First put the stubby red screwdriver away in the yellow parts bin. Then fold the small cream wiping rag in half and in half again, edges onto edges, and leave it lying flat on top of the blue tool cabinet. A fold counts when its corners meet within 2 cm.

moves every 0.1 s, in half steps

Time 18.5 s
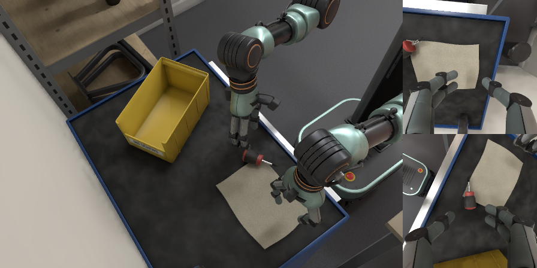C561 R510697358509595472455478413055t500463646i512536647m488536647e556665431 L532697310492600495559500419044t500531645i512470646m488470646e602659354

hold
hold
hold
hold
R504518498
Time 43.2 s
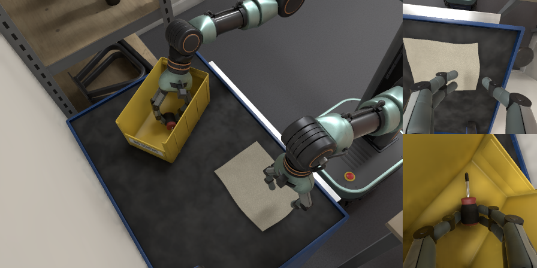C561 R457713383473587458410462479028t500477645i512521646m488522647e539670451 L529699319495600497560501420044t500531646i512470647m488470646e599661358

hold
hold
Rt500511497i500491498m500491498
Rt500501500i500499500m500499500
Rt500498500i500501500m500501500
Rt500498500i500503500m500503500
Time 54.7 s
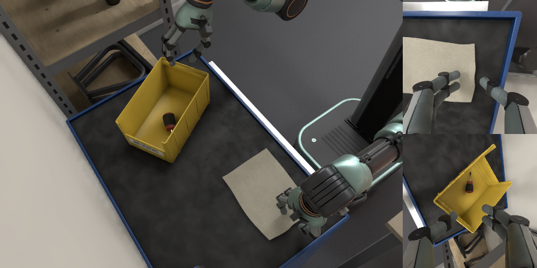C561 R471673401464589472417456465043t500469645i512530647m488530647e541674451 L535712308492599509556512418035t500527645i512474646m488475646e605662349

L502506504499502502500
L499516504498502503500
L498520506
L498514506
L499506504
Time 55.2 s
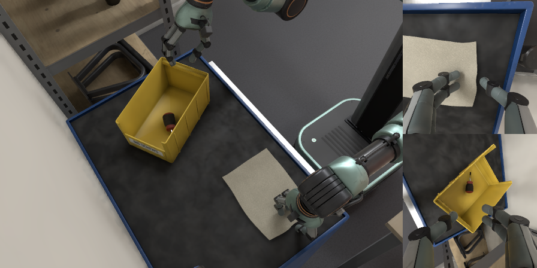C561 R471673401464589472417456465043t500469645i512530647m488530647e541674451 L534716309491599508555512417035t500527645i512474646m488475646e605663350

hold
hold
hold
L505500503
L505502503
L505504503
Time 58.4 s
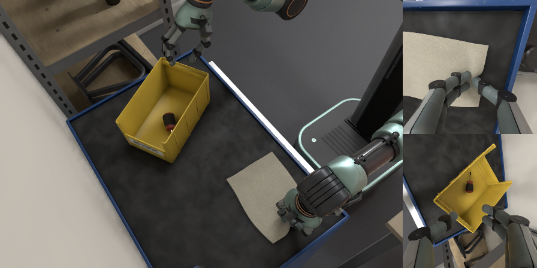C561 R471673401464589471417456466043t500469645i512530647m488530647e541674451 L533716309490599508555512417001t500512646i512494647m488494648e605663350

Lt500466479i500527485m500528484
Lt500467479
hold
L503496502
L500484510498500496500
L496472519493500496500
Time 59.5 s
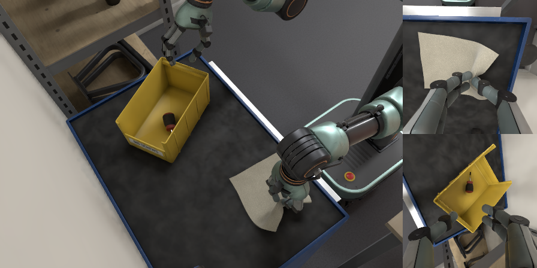C561 R471673401464589472417456466043t500469645i512530647m488530647e541674451 L527704320497600500554502416000t500512646i512496646m488493648e599658357

L477480552497502498500
L479492556
L481506557498504499500
L484514552
L487512540
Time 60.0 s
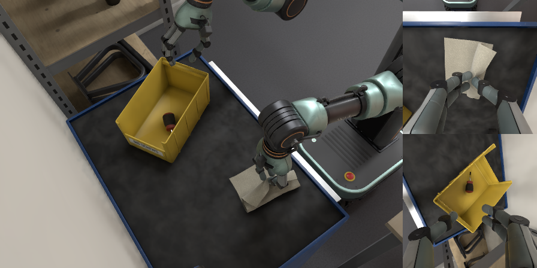C561 R471673401464589472417456466043t500469645i512530647m488530647e541674451 L521704333498600499552500415000t500512646i512497646m488493648e595657364

L496508524
L502500508
L506498502502500501500
hold
hold
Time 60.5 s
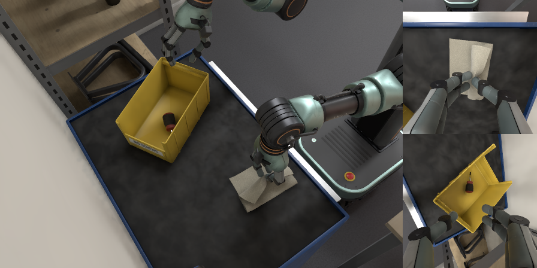C561 R471673401464589471417456465043t500469645i512530647m488530647e541674451 L520705334497600499552501415000t500512646i512497646m488493648e595657366

hold
hold
hold
L506498499
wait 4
L503502514499502497500
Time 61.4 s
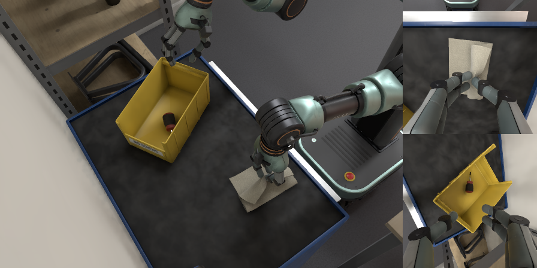C561 R471673401464589472417456465043t500469645i512530647m488530647e541674451 L520705334497600499552501415000t500512646i512497646m488493648e595657365

L499508526501504496500
L499514530501504498500
L502520526500504500500
L505528518499502502500
L505528511499502504500
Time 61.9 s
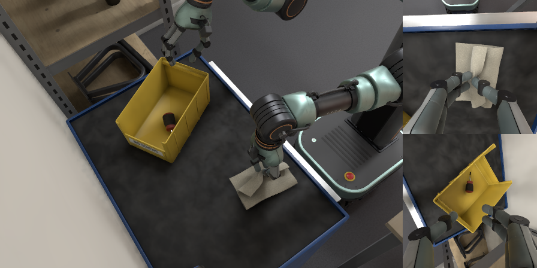C561 R471673401464589471417456466043t500469645i512530647m488530647e541674451 L519710340499600499550500413000t500512646i512497646m488493648e594658369

hold
L506504502499500502500
L504498501
hold
hold
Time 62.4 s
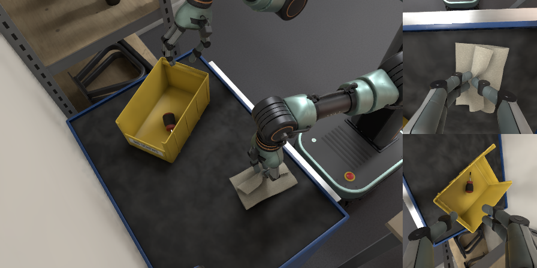C561 R471673401464589471417456466043t500469645i512530647m488530647e541674451 L519712340498600499550500413000t500512646i512497646m488493648e595662369

hold
L509490501
L512482503
L514486507
L516494508
L513506506
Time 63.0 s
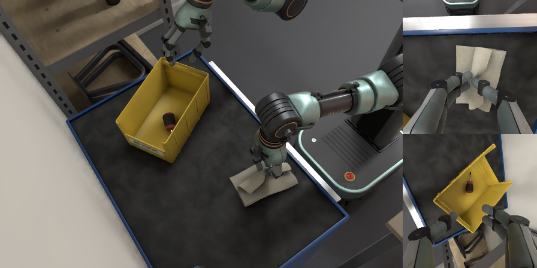C561 R471673401464589471417456465043t500469645i512530647m488530647e541674451 L521710341497600499550500413000t500512646i512497646m488493648e596666371

L509512504
L505510503
hold
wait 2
Lt500470482i500521488m500525486
Lt500484491i500507495m500511493
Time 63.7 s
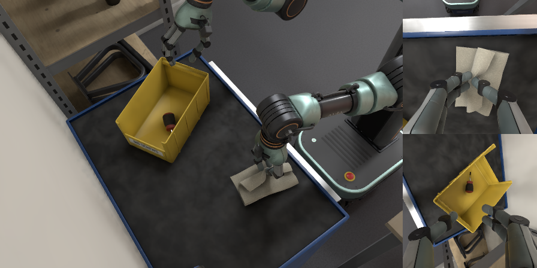C561 R471673401464589471417456466043t500469645i512530647m488530647e541674451 L521712341497600499550500413000t500512646i512496646m488493648e596667371

Lt500502498i500491499m500494498
Lt500508499i500485500m500488499
Lt500510501i500485501m500487500
Lt500508501i500490501
Lt500503500i500497500m500496500
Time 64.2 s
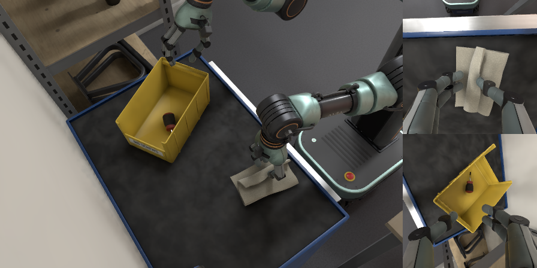C561 R471673401464589471417456465043t500469645i512530647m488530647e541674451 L521712341498600499550500413023t500521645i512480647m488481646e596667371

hold
Lm500501500
hold
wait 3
Lt500507500i500493500m500492500
L504496501t500511500i500489500m500488500
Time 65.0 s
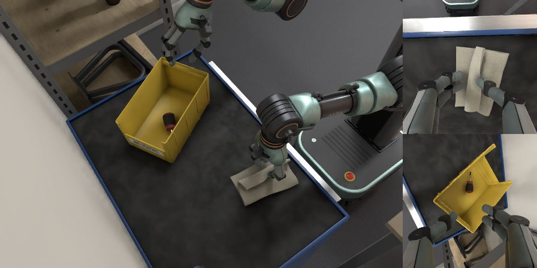C561 R471673401464589471417456465043t500469645i512530647m488530647e541674451 L521712341498600499550500413025t500522645i512480646m488480646e596667371

hold
L504496501m500494500
L504496501
hold
L502498504
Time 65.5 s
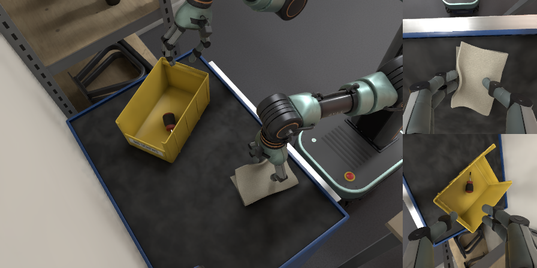C561 R471673401464589471417456465043t500469645i512530647m488530647e541674451 L521712341498600499550500413045t500531645i512470646m488470647e596667371

L496498517
L492494526
L491488528
L493476522
L497458512
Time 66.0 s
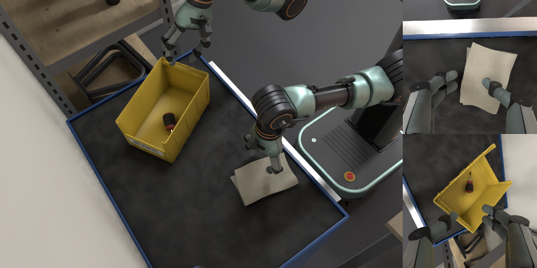C561 R471673401464589471417456466043t500469645i512530647m488530647e541674451 L519710346498600499550500413045t500531645i512470646m488470647e595665374

L504448498500498500500
L513448477501494498500
L519456462502488497500
L519470455502484497500
L516484462501484498500
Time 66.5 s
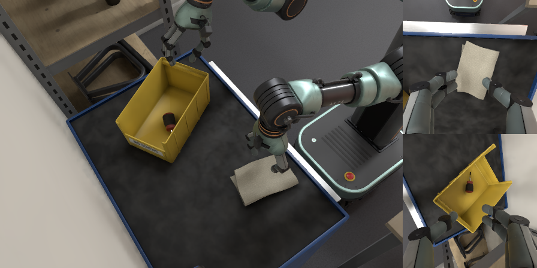C561 R471673401464589471417456465043t500469645i512530647m488530647e541674451 L521699340499600500556500417045t500531645i512470646m488470647e594657369

L511492481
hold
L505498503
L505498503500500500500
L503506502t500496500i500505500m500505500
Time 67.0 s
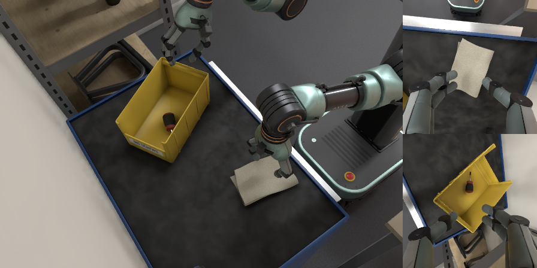C561 R471673401464589471417456466043t500469645i512530647m488530647e541674451 L521698338500600500559500419045t500531645i512470646m488470647e594656367

L499524504502502501500
L498540506502504501500t500496500m500505500
L499546509502506501500t500499500i500501500m500501500
L500542507t500490497i500508498m500508498
L501536506t500499500i500501500m500501500
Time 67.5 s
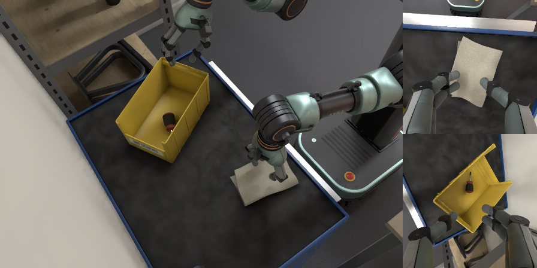C561 R471673401464589472417456465043t500469645i512530647m488530647e541674451 L520708339500600501557501418033t500526645i512475646m488476646e594658367

L503530502t500490497i500508498m500509498
L504526501t500503502i500498501m500498501
L506522502
L506510502
L506502502
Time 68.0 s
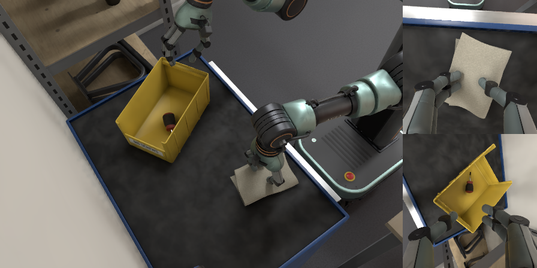C561 R471673401464589471417456465043t500469645i512530647m488530647e541674451 L520715339499600501557501418031t500525645i512477646m488477646e595659367

hold
hold
L506498502
L506500502
L506502502
L506502502
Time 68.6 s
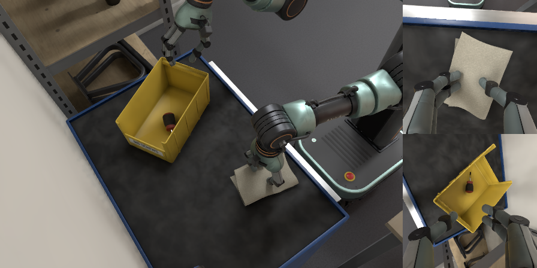C561 R471673401464589471417456465043t500469645i512530647m488530647e541674451 L519715339499600501557501418031t500525646i512477646m488477646e595658367

L506502502
hold
hold
L506500502500502500500
L506500502501508503500
L507502497499514504500i500499501
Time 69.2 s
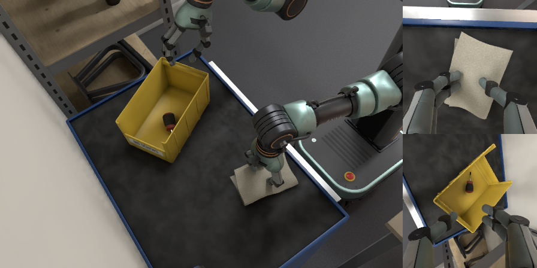C561 R471673401464589471417456465043t500469645i512530647m488530647e541674451 L519715339498600501554502416031t500525646i512477646m488477646e595659367

L508502496499522502500
L509502494499528502500m500499501
L510502492500532500500i500499500
L511504491498534499500m500499500
L513502492498536499500m500499500
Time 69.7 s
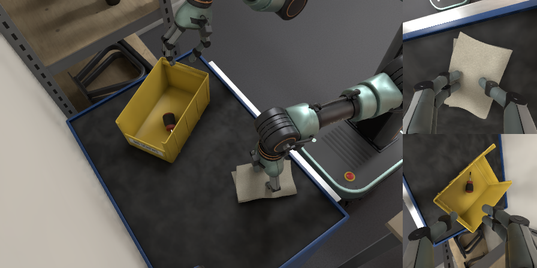C561 R471673401464589471417456466043t500469645i512530647m488530647e541674451 L520715337498600501530502404032t500525645i512475647m488476647e595660367

L514502493499534497500
L513504495499524497500
hold
Li500500501
Lt500502500
hold
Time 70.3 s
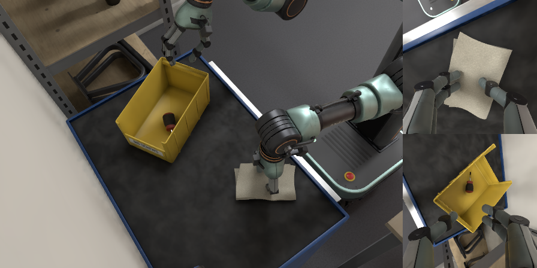C561 R471673401464589471417456466043t500469645i512530647m488530647e541674451 L521715336499600501516501401032t500525645i512476647m488476647e596661366

L510502500500508500500i500501500
L514502497500518500500
L517504497501528498500
L518504495499534497500
L519502496499536497500
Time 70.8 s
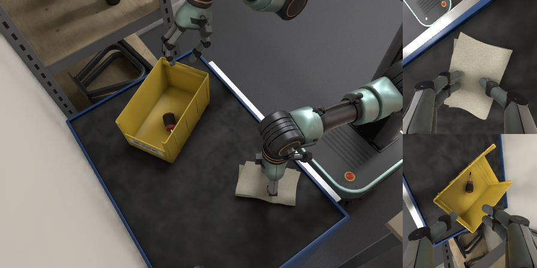C561 R471673401464589471417456465043t500469645i512530647m488530647e541674451 L523715335500600501495501400032t500525645i512476647m488476647e597663366

L521504497501538498500t500501501
L521504497500538500500
L523502499500540500500i500499500
L523504499498538499500
L524504497499540497500
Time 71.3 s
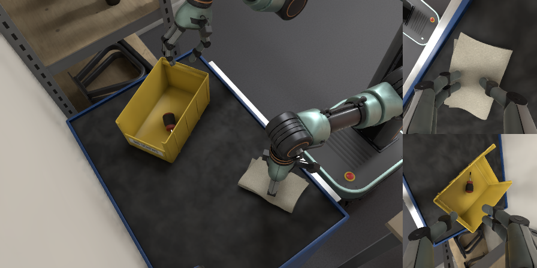C561 R471673401464589471417456465043t500469645i512530647m488530647e541674451 L527715334500600501462501407032t500525646i512477646m488476646e599669367

L523504499501538498500
L521504497501538498500
L520504499500534500500
L518504498500532500500
L514504497500520500500
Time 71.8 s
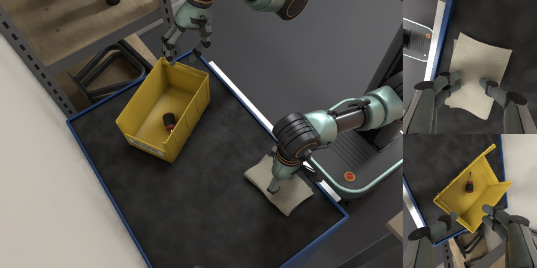C561 R471673401464589471417456466043t500469645i512530647m488530647e541674451 L531715334501600501436501423032t500525646i512477646m488477646e601674367

hold
L507504500499502497500
Li500498501m500498501
Lt500500499
L504498501500500500500
L504486501
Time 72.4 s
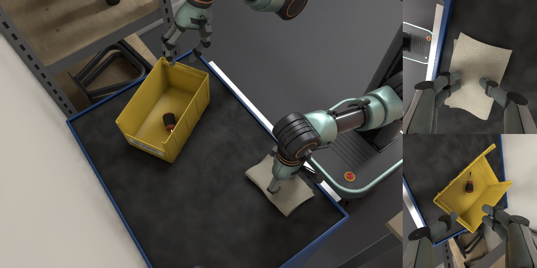C561 R471673401464589471417456466043t500469645i512530647m488530647e541674451 L531715333502600501435502424032t500525645i512476647m488476647e601674367

L504470501m500497500
L502458504500490500500m500498500
L500456507500478500500t500500501i500500499m500501500
L492466512499460502500
L487476515499442502500i500501500
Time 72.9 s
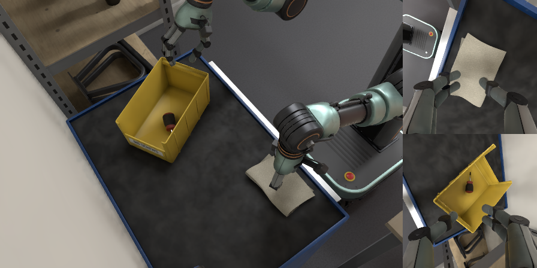C561 R471673401464589471417456465043t500469645i512530647m488530647e541674451 L530707334501600501447502415033t500526646i512475646m488475647e599671367

L483482518500428500500
L482484519500422500500
L481482521498416499500
L481482521497416501500
L480482518499420502500
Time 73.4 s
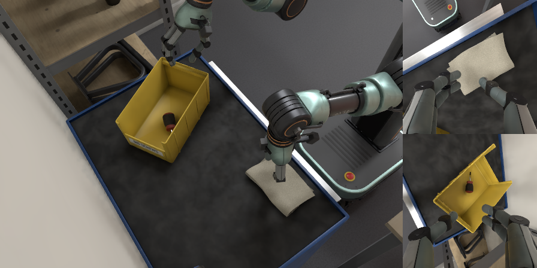C561 R471673401464589472417456465043t500469645i512530647m488530647e541674451 L525703339501600500514500401032t500525646i512476647m488476647e596665369

L483484518499424502500
L487486515500434500500
L491488513500446500500
L497492508500468500500
L502496504499486502500
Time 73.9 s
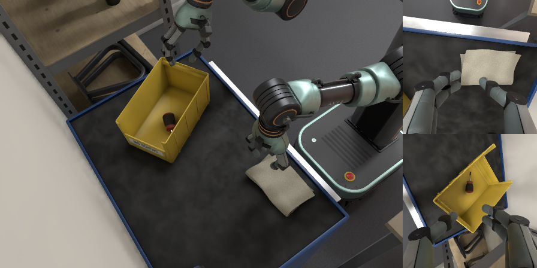C561 R471673401464589471417456466043t500469645i512530647m488530647e541674451 L521700342500600500562500422032t500525646i512476647m488476647e594658370

L503498502
hold
hold
L504518505497500498500t500501500i500498500m500498500
L502536508493500496500t500506500i500494500m500494500
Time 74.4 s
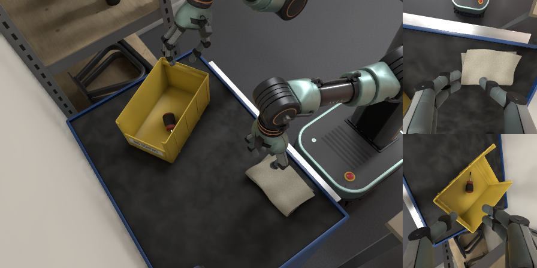C561 R471673401464589471417456465043t500469645i512530647m488530647e541674451 L520701343500600499564499423033t500525646i512476647m488476647e594659371

L500544510491500496500
L500536507492500497500
L501534506
L503528502497500501500
L506526502
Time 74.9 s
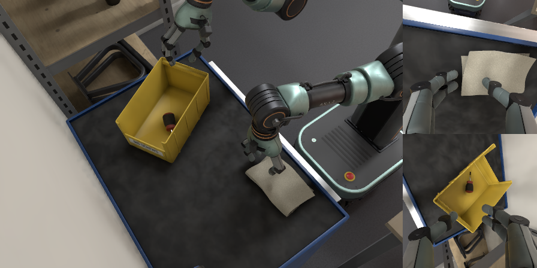C561 R471673401464589471417456466043t500469645i512530647m488530647e541674451 L519712344503600494564493423044t500531646i512470647m488470647e593660373

L506524502
L506514502500500500500
hold
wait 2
L506500502
L504504501
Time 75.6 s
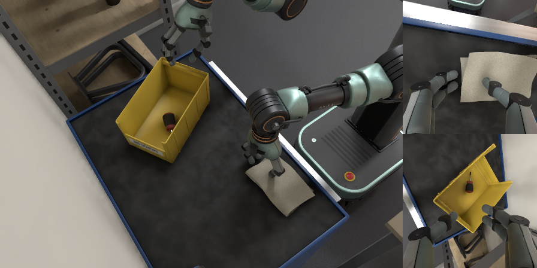C561 R471673401464589471417456465043t500469645i512530647m488530647e541674451 L520715344503600494564493423044t500531646i512470647m488470647e594662373

L504508501
L504508501
L506508502
L507510500
Li500499500
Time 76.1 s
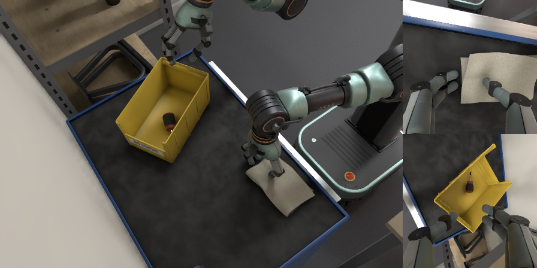C561 R471673401464589471417456466043t500469645i512530647m488530647e541674451 L519716344503600493564493423044t500532646i512470646m488470647e594661373

Lt500499499m500499499
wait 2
Lt500499500
Lt500496501i500504501m500504501
hold
Lt500496500m500504500
Lt500495500i500505500m500505500
